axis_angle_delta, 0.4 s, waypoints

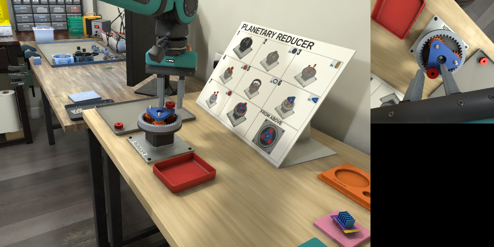R 518 263 114, 0 0 -100, -86 51 0, 32. Camera 255 -378 394, 39 81 -43, 91 -41 5

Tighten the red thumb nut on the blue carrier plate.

position: 0.0 0.0 0.1; rotation: 0.00 0.01 1.00 61.3
